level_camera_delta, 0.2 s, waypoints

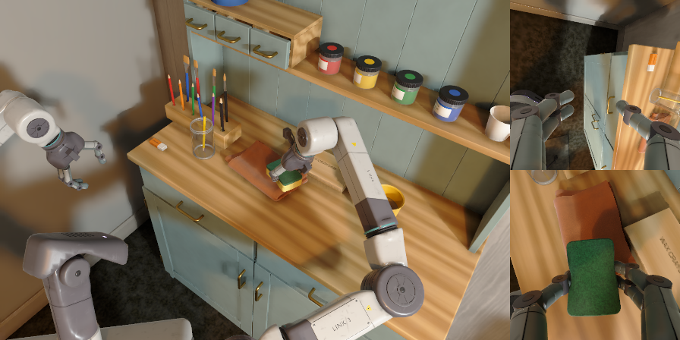R 100 825 781, -21 92 34, 86 1 52, 49, tips 0 -35 146, 12 31 147, -12 31 147. L -418 767 727, 21 94 27, 57 -34 74, 61, tips 0 39 145, 12 -38 147, -12 -39 147. Camera 1727, 1 72 69, 100 -2 0

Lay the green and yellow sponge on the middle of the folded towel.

R461510559501485500485t500504500i500496499m500497500 L500499500500500500501i500499500m500499500
